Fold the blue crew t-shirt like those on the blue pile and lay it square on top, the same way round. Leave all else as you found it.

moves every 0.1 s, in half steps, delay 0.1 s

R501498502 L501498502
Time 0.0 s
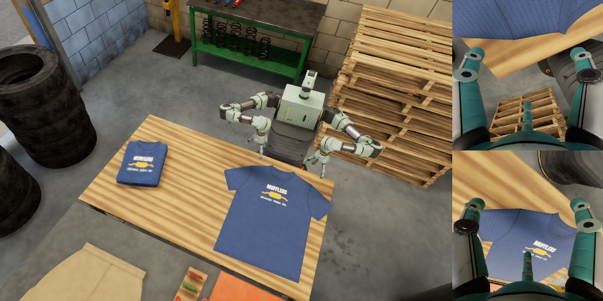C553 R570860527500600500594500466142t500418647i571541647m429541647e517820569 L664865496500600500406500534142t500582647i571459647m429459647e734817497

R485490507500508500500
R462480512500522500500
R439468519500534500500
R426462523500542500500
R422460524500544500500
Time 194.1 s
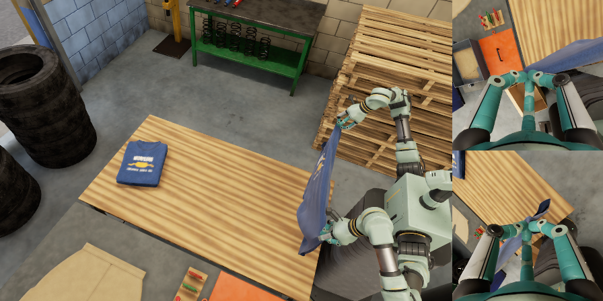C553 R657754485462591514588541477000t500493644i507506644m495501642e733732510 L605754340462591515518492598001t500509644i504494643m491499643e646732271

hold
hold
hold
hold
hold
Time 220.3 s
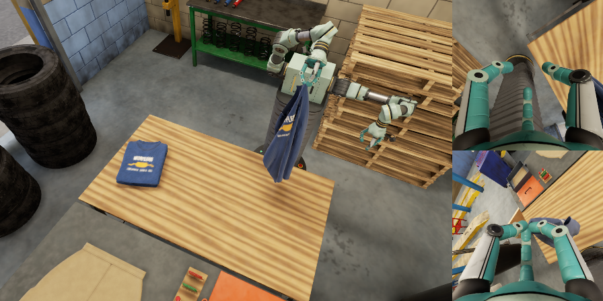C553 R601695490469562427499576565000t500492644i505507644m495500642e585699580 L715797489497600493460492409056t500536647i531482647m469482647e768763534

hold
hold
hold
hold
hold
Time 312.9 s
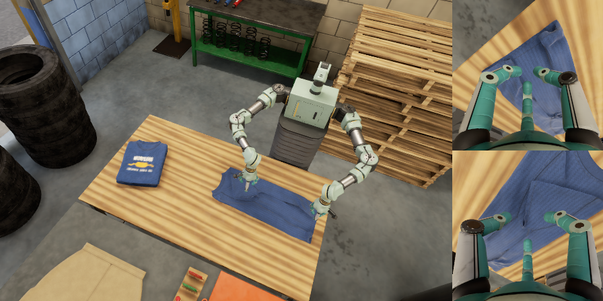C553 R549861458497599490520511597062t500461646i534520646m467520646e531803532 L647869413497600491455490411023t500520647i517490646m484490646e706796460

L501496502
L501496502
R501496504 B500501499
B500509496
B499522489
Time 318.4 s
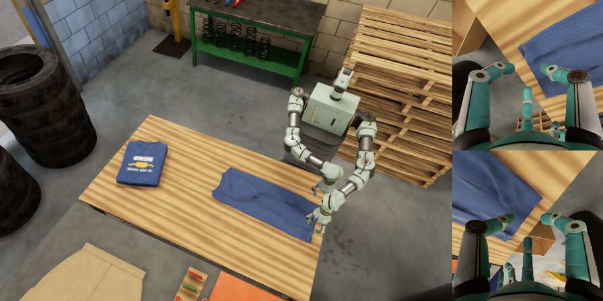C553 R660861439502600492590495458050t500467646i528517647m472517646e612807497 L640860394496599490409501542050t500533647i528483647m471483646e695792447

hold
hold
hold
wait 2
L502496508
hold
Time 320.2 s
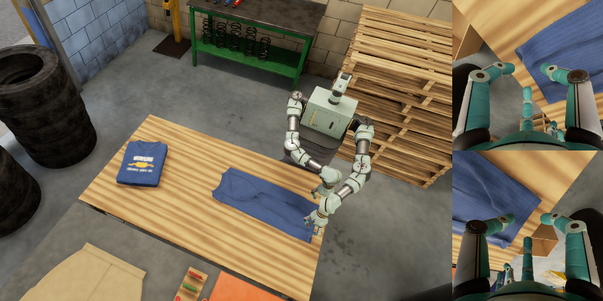C553 R660873439503600492590494456050t500467646i528517647m472517646e613819497 L640872395496599491410501544050t500533647i528483647m471483646e695803447

R499550504e504556499 L502550506e490564503
R499550504e504554499 L502548506e490560503
R499548503e506552498 L501548504e489558504
R499544503e506548498 L501544504e489554504
R499542503e506546498 L499542504e487552506
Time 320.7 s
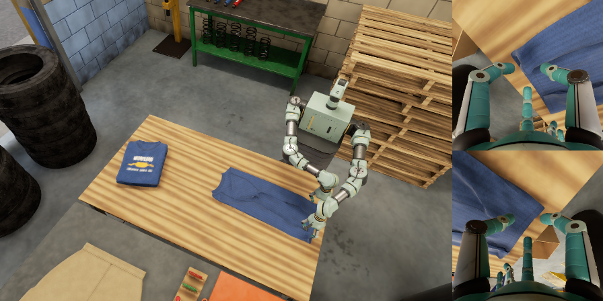C553 R660884439503600492590494456050t500467646i528517647m472517646e613829497 L640883395496599491410501544050t500533647i528483647m471483646e695814447

R499536504e504542499 L500536506e489550505
R499528504e504536499 L502528506e489544505
Re503522497
hold
hold
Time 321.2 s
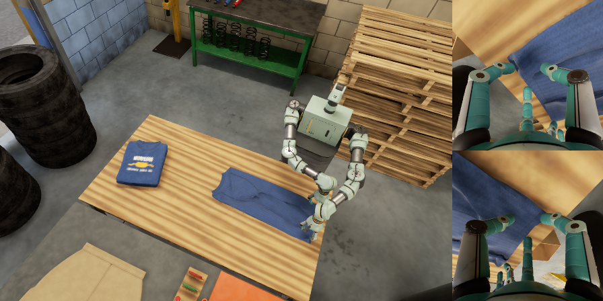C553 R660889439503600492590494456050t500467646i528517647m472517646e612835497 L640888395496599491410501544050t500533647i528483647m471483646e695820447

hold
hold
hold
R501508502 L499508504
R503516501503500501500 L497516505
R504522501 L497524505502500499500
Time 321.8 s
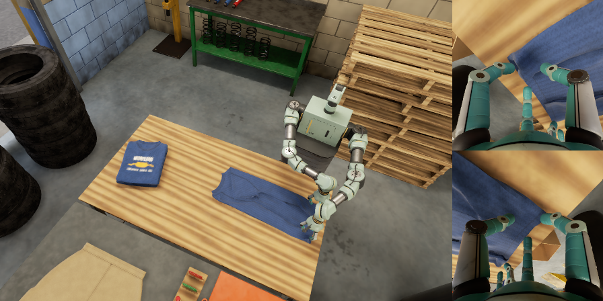C553 R660890439503600492590494456050t500467646i528517647m472517646e613836497 L640889395496599491410501544050t500533647i528483647m471483646e695821447

R504524499 L497526505
R504524499503500501500 L497528505
R504524501 L497526505
L497518505
hold
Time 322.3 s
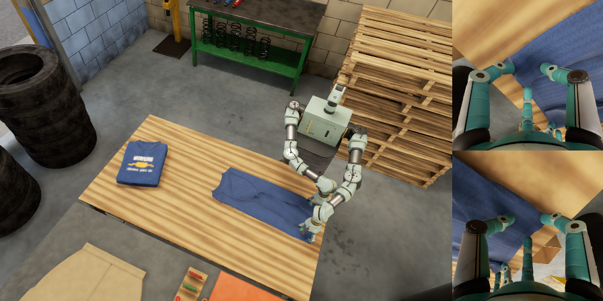C553 R661895438502600494590496456050t500467646i528517647m472517646e616838497 L639895395497600492410501544050t500533647i528483647m471483646e692825448

R501502502 L500502506500500500500
hold
L502498506
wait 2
R499500503 L502498506
R499506503 L502506506
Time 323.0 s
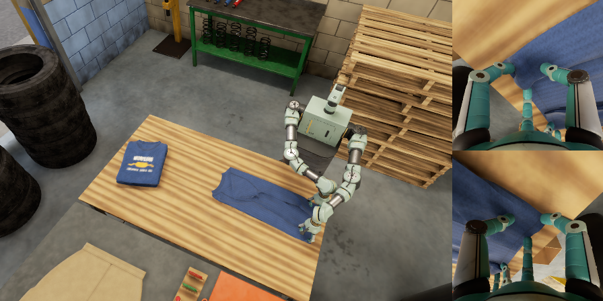C553 R662895438502600494590496456050t500467646i528517647m472517646e616838497 L639895395497600492410500544050t500533647i528483646m471483646e692825448

R499512503 L502512506
R499512504 L501514504
R499510504 L499510504
Rt500500501 L501510504
R499506503500500500500 L501508504t500501500
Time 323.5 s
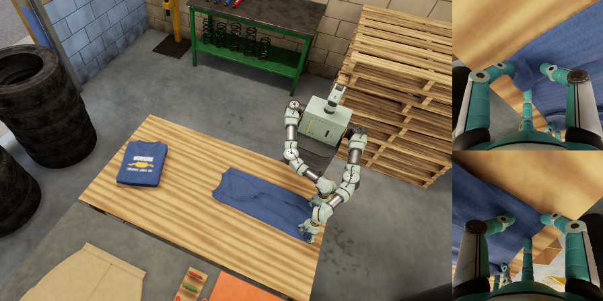C553 R661897438501600493590496456050t500468646i528517646m472517646e617839497 L639897395496600492410500544049t500532646i528483646m471483646e691827449

hold
R501506502m499500501 Lt500502501m500501501
Rt500498501i501500500 Lt500502501
hold
hold
Rt500504501i496497500m505497500 Lt500496500i496503500m504503500
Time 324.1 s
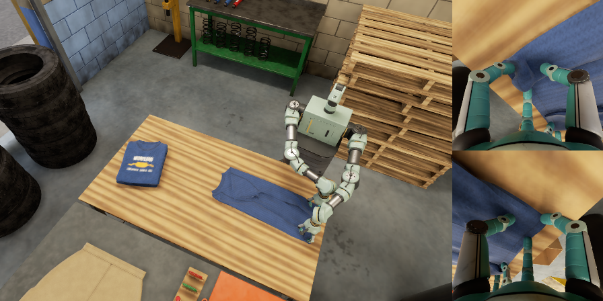C553 R661897438500600494590497456050t500468646i529517647m471517647e617839497 L639897395496600492410500544049t500532646i528483646m472483647e691827449

L501506504
R501504502t500505500i496498500m505497500 Lt500496500m504503500
R501504502t500503499i497498499m504498499
Rt500516494i481489492m520488491 Lt500486495i481511492m518511492
Rt500526488i469482481m531482480 Lt500474488i467519480m532519480
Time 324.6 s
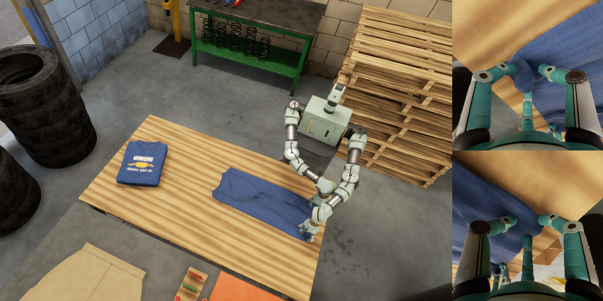C553 R661897438500600494590497456031t500475645i520511645m481511645e617839497 L638897395496600492410500544033t500526645i521488645m479488645e691827449

Rt500524489i472484482m528483481 Lt500471485i466520475m534519475
Rt500511496i487493493m513493493 Lt500484493i483510489m517510489
Rt500504500i494498499m506498499 Lt500492498i489505496m509504497
Rt500501501i498500501m502500501 Lt500498501i496501500m503501501
Rt500500502i500501502m500501502 Lt500500501i499500501m500499502
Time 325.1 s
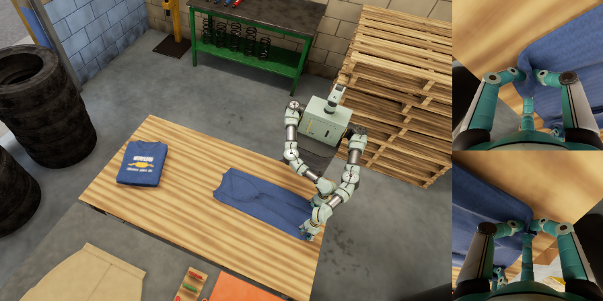C553 R661897438501600493590496456009t500485643i511505642m490505642e617840497 L639898395496600492410500544007t500515643i509495641m491496641e691827449

Rt500499501i501502502m499501502 L504500505t500500502i500499502m499498503
Rt500498502i502502502m498501502 Lt500501502i501499503m498498503
Rt500499501i500501501m500500501 Li501499502
Rt500499501i500501501m499501501 L502504506t500502501i503498501m497499501
R499502503t500498501i501501501m499501501 Lt500504502i506497502m495497502
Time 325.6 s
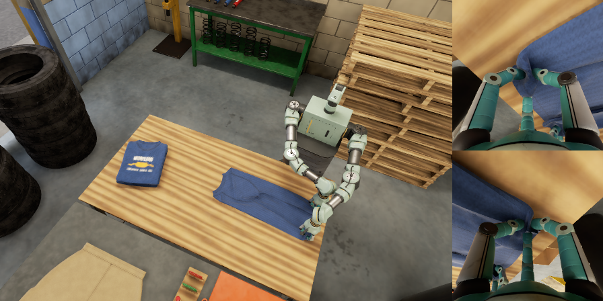C553 R661897438501600494590496456012t500485644i513507644m489506644e617839497 L639897395496600492410500544012t500516644i511493644m488493644e691827448

R499504503m498501501 Li506497502m495497502
Rt500497502i502501501m498501502 Lt500505503i506497503
Rm497501502 Lt500506503i505498502m497498501
Lt500506503i504498502
L500506506t500507503m497498501
Lt500507503
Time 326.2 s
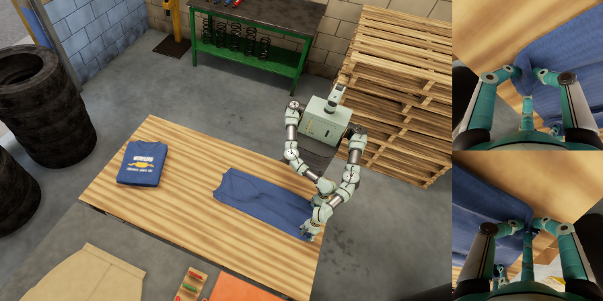C553 R662897438501600493590496456015t500485645i515509646m488507645e617839497 L639897394496600491410500544023t500517646i518489647m483490646e691827448

Lt500508503m498499501
Rm498501501 Lt500508503i501500500
Lt500508503
Lt500508503
Lt500509503i500501500
Li499500500
hold
Lt500509503m499499501
Rt500503499i493496497m506496497 Lt500499502i495503500m504502501
Rt500514493i479488487m519489487 L500506506t500497501m504502500
Rt500524485i468482474m530482474 L500504506t500496501i495503500m505503500
Rt500527482i467481470m532482470 Lt500495498i492505496m508505496
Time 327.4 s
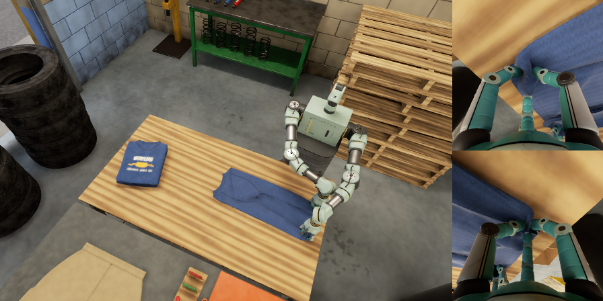C553 R661897438501600493590496456006t500488643i510505643m491505643e617840497 L639897395496600492410500544016t500516646i514492647m486492647e691827449

Lt500483491i478513485m522513485
R501504504i469482471 Lt500476486i470517476m529517477
Lt500482489i476514482m523513483
Lt500484491i478513485m520511486
L504504505t500485492i480512486m518510487
R501502502 Lt500486493i480512487m517510488
Lt500487493i481511488m517509489
R501504502 Lt500487494i482511489m516509490
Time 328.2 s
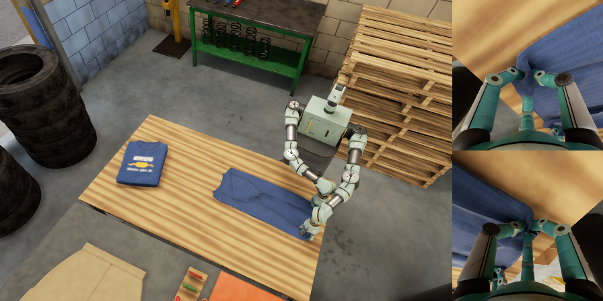C553 R661897438501600494590496456005t500489643i509505643m492505643e617840497 L639897395496600492410500544005t500512645i510494645m492496644e691827448

Lt500488494i483510489m515508490
Lt500489495i484510490m514508491
L503506503t500490495i486509491m512507492
Lt500492496i487508492m511506493
Li488507493m510505494
Lt500493497i489507494m509505495
hold
Li490506494
Lt500494497m508504495
Lt500487493i482511488m516509489
Lt500477486i471517476m527515477
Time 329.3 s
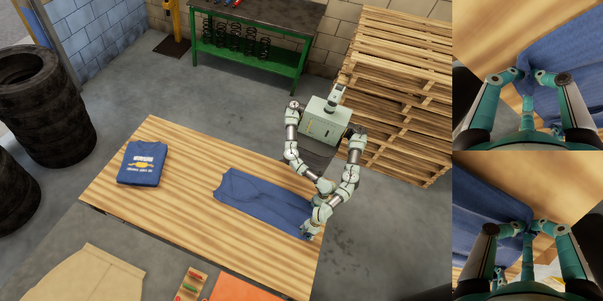C553 R661898438501600493590496456005t500489643i509505643m492505643e617840497 L639897395496600492410500544004t500511644i509494645m493496644e691827449

Lt500471480i465521466m533519467
L504504505
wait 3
L503506503
hold
R501502504
L504504505
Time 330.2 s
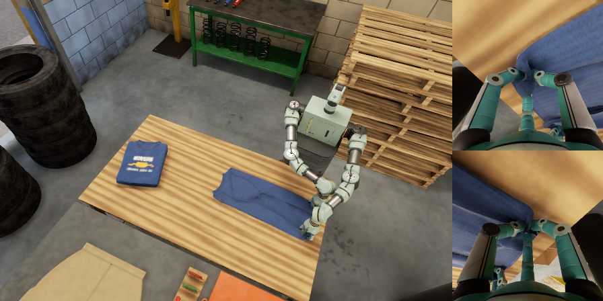C553 R661897438501600493590496456005t500489643i509505643m492505643e617840497 L639897395496600492410500544004t500511644i509494645m493496644e691827449

hold
hold
hold
R497490505497500499500 L500494506
R494478506495500497500 L496482508497500499500
R490468507492500496500 L493472511496500499500
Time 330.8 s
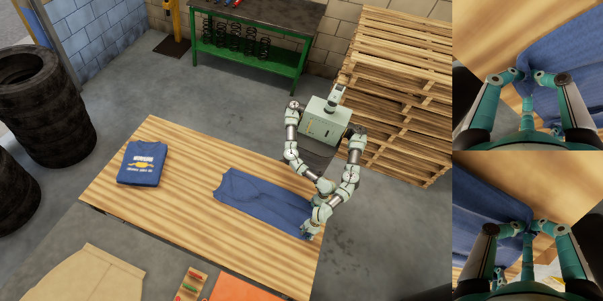C553 R661897438501600493590496456005t500489643i509505643m492505643e615839497 L639897395496600492410500544004t500511644i509494645m493496644e691827449

R486460509492500496500 L489462512494498500500
R479452515492498494500 L482452516492498500500
R470444520489498493500 L473444521491500499500
R463440524489500491500 L465442523491500497500
R459440523489500491500 L462440525491500497500
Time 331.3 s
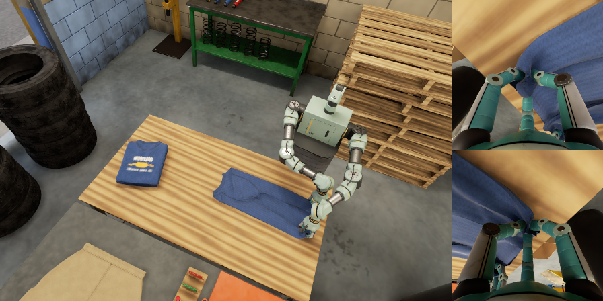C553 R658889440505599487590490457005t500489643i509505643m492505643e605837499 L635890396497599487410503543004t500511644i509494645m493496644e691820449

R457440524489500491500 L460440527491500497500
R461442523489500491500 L463442524489500497500
R472456517m531482471 L475458520
R485474511494500495500
hold
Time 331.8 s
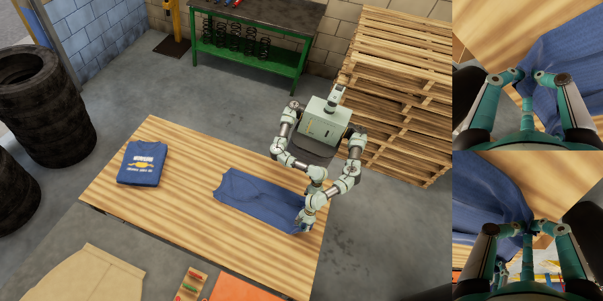C553 R650879443511597480589482458005t500489643i509505643m492505643e594834503 L628880400499598481410507543004t500511644i509494645m493496644e688814451

L501494504
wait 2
L501496504
hold
R494490506 L495490506498500501500
R479474513496500499500 L481474514494500502500
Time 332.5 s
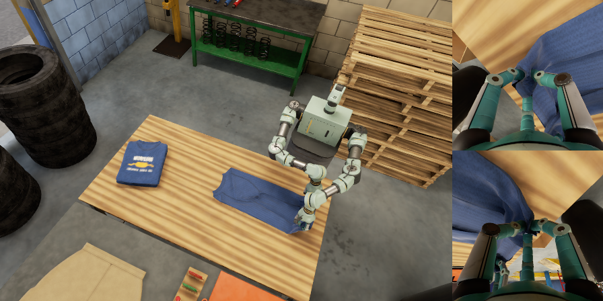C553 R650878444511597479589481458005t500489643i509505643m492505643e593834503 L628879400499598481410507543004t500511644i509494645m493496644e688814451

R466458519493500498500 L469456520492500502500
R458448526491500499500 L460446525490500503500
R454444527491500497500 L456442526489500504500
R454444527491500497500 L457442524489500505500
R453444525491500497500 L457442524489500505500
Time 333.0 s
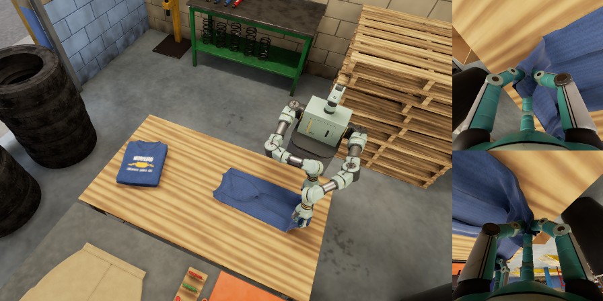C553 R643870447513596475588478459005t500489643i509505643m492505643e584830507 L621871403497597475410508542004t500511644i509494645m493496644e684808453

R453444525491500497500 L457440524489500505500
R461452523491500499500 L465448521489500504500
R474468517 L478464515492500502500
hold
L499492504
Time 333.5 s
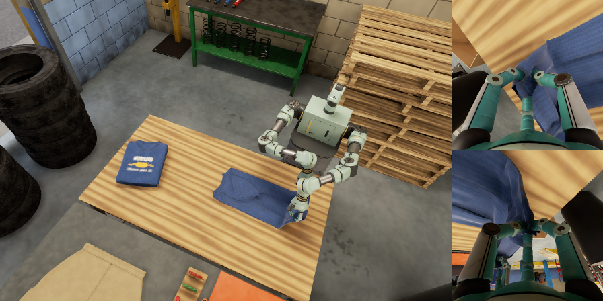C553 R635861451514594469588474460005t500489643i509505643m492505643e577827512 L614861407495595469410508542004t500511644i509494645m493496644e681803456

hold
hold
hold
hold
hold
R504496501 L503498501
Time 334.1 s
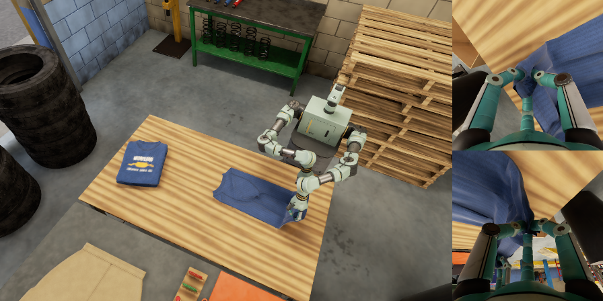C553 R635861451514594469588474460005t500489643i509505643m492505643e576827512 L614861407494595469410508542004t500511644i509494645m493496644e681803456

hold
hold
hold
hold
B500498500
R501498502 B501491500
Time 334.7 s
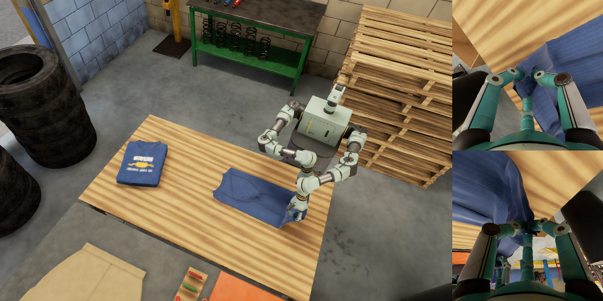C553 R636861450514594469588474460005t500489643i509505643m492505643e577827512 L614861406494595469410508542004t500511644i509494645m493496644e680803457

B501481500
B502471500
B503461500
B504451500
B504444500
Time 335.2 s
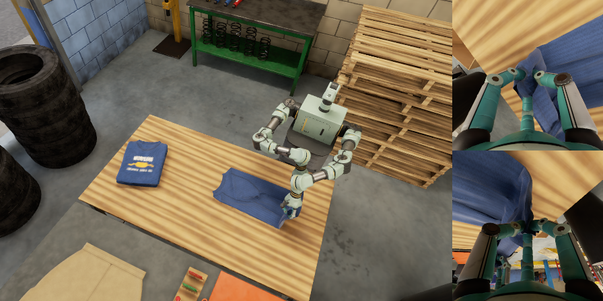C553 R623861456514594469588474460005t500489643i509505643m492505643e561827519 L601861412494595469410508542004t500511644i509494645m493496644e664803464

B504439500
B504435500
B505432500
B505431500
B505432500
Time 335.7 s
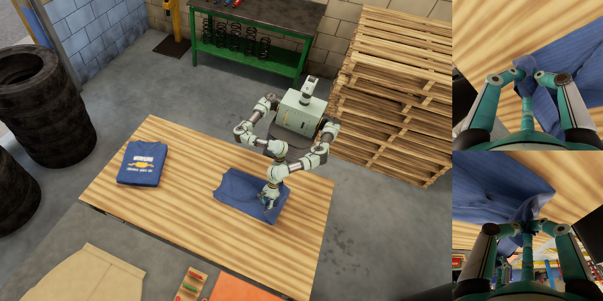C553 R592861471514594469588474460005t500489643i509505643m492505643e530827534 L570861427494595469410508542004t500511644i509494645m493496644e633803479

B505435500
B504440500
B504446501
B503454501
B503463500
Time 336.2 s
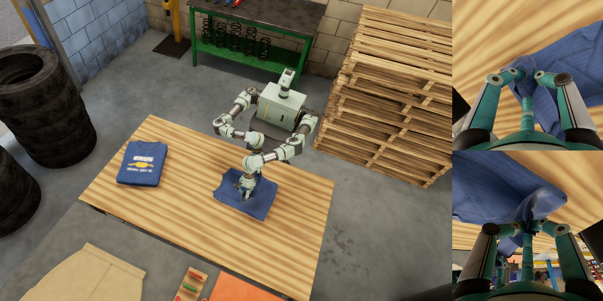C553 R560861486514594469588474461005t500489643i509505643m492505643e502827546 L538861442495595469410509542004t500511644i509494645m493496644e606803491

B502473499
B501483500
hold
hold
hold
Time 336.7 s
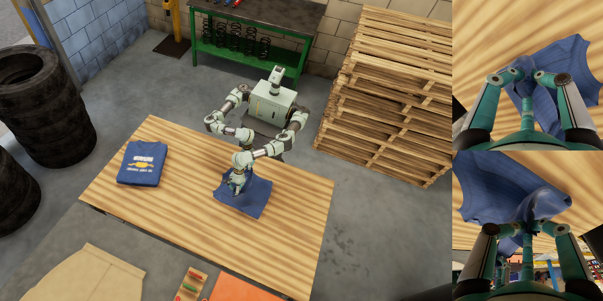C553 R553861489514594469588474461005t500489643i509505643m492505643e495827550 L531861445495595469410509542004t500511644i509494645m493496644e599803495

hold
hold
hold
hold
hold
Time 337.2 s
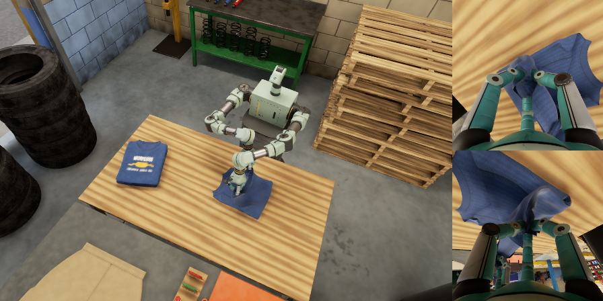C553 R553861489514594469588474461005t500489643i509505643m492505643e495827550 L532861445494595469410508542004t500511644i509494645m493496644e599803495

hold
R490516509 L495516510
R479534515501500497500 L484536517502500499500
R469548522503500497500 L474552523504500499500
R465554523503500495500 L470558524504500499500
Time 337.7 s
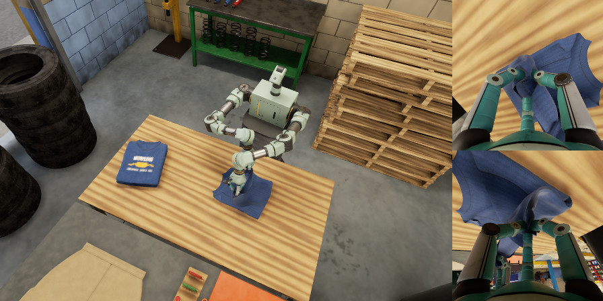C553 R551865490515594470588474460005t500489643i509505643m492505643e492830552 L530866446495595470410508542004t500511644i509494645m493496644e597806495

R466554525503500495500 L470558524504500499500
R468556525 L472558525504502499500
R474550518503498497500 L477552520504502499500
R481546512504498499500 L482548516
R486542509 L487542512502500499500
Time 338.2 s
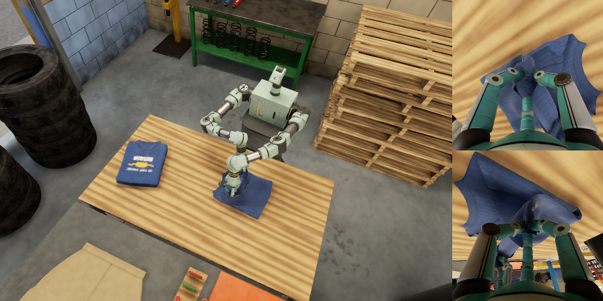C553 R545876494517594472587472460005t500489643i509505643m492505643e487839558 L524877450495596473410508543004t500511644i509494645m493496644e590814498

R488542510504500501500 L491542511501500497500
R488542510 L492540509501498497500
R490542509503500501500 L490540509
R488542508503500501500 L490540509501500497500
R490540507503500501500 L491540511503500497500
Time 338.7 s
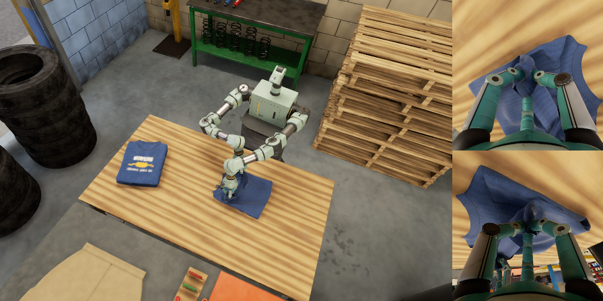C553 R543884495517595474588473460005t500489643i509505643m492505643e486844560 L522885451497596474410509542004t500511644i509494645m493496644e585821501

R491528505503500501500 L495528510
hold
hold
hold
L506498505
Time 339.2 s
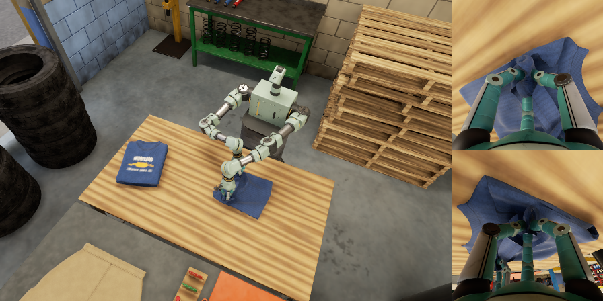C553 R541889496517595475588474460005t500489643i509505643m492505643e485846561 L520889452498597475410509542004t500511644i509494645m493496644e581824505

hold
hold
hold
hold
R504496501 L509496503 B500499500
R506496500 L511496503 B500498500
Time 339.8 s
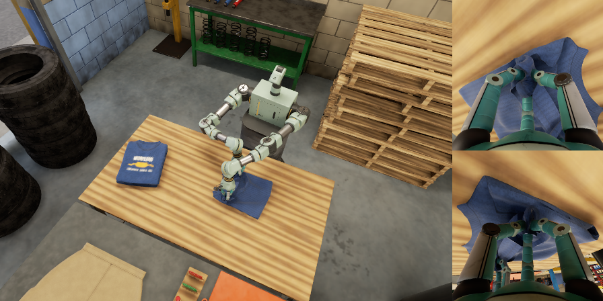C553 R541889496517595475588474460005t500489643i509505643m492505643e485846561 L520890452498597475410509542004t500511644i509494645m493496644e580825505

R510496499 L513496502 B501497500
R512498498 L515498502 B501495500
R516498497 L518498498 B501494500
R518498497 L522498497 B501493500
R522498495 L526496496 B502491500
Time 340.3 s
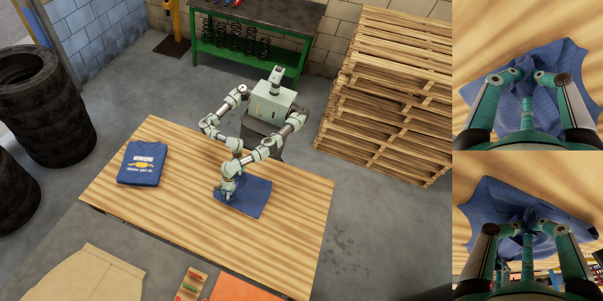C553 R541889496517595475588474460005t500489643i509505643m492505643e484846561 L520890452498597475410509542004t500511644i509494645m493496644e581823503

R525498494 L530496495 B502490500
R527498494 L530496495 B502489500
R531498492 L534496494 B502488499
R535496491 L536496493 B502487500
R536496489 L537498493 B502487500
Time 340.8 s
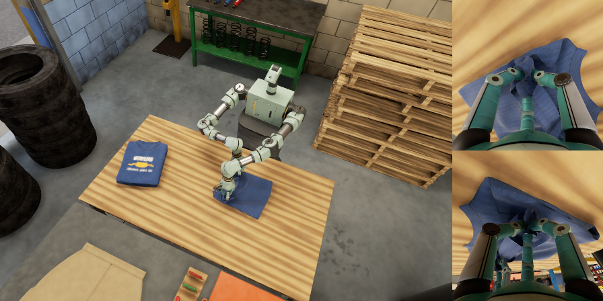C553 R540889496517595475588474460005t500489643i509505643m492505643e482846559 L519889452498597475410509543004t500511644i509494645m493496644e583821499

R536496489 L541498489 B502486500
R540498488 L543498489 B503485499
R540498488 L543496489 B503484500
R542498487 L543496489 B503484500
R543498489 L545498488 B503483500
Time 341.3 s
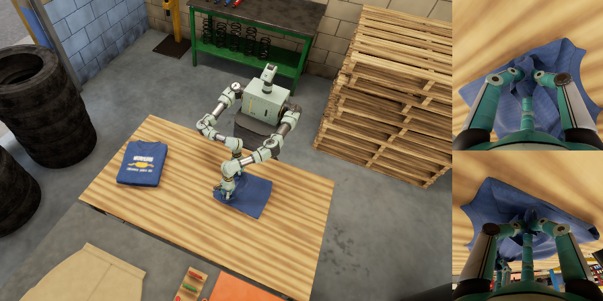C553 R540889496517596475588474460005t500489643i509505643m492505643e480846558 L519890452498597475410509543004t500511644i509494645m493496644e583819497

R545496488 L546496488 B503483500
R545498488 L546498488 B503483500
R544498486 L545496488 B503483499
R544498486 L545498488 B503483499
R542496487 L545498488 B503483500
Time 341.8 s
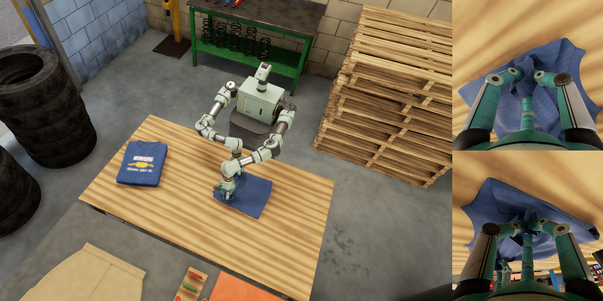C553 R540889496516596475588474459005t500489643i509505643m492505643e478846556 L519890453498597475410509543004t500511644i509494645m493496644e583817496

R543496489 L545496488 B503484500
R543496489 L545496488 B503484500
R543498489 L543496489 B503485500
R540498488 L539498490 B502485500
R536498489 L537498491 B502486500
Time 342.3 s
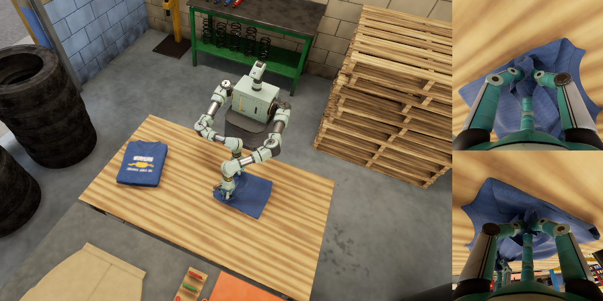C553 R540889496516596475588474459005t500489643i509505643m492505643e478845555 L519889452498597475410509543004t500511644i509494645m493496644e583816496

R535496491 L535498491 B502487500
R531496492 L533496492 B502488500
R531496491 L531498492 B502489500
R527496492 L527496494 B502490500
R523498493 L524498495 B502491500
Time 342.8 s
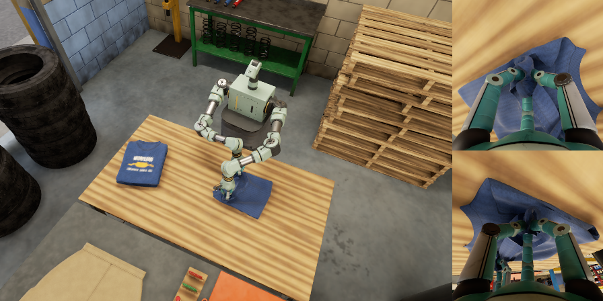C553 R540889496516596475588474459005t500489643i509505643m492505643e478845555 L520889453498597475410509543004t500511644i509494645m493496644e583816497

R522498495 L522496495 B502493500
R518498497 L518496497 B501494500
R514496498 L516496497 B501495499
R513496500 L513496500 B501496500
hold
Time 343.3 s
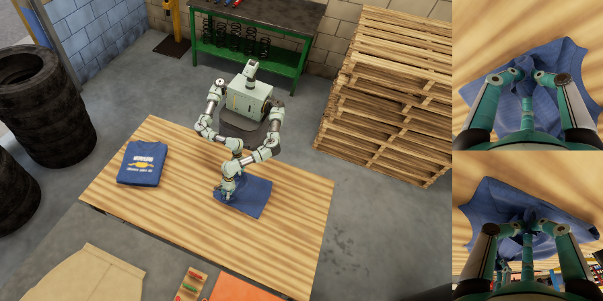C553 R541889496516596475588474459005t500489643i509505643m492505643e478845554 L520889452498597475410509543004t500511644i509494645m493496644e583816497

L504498501
hold
hold
hold
hold
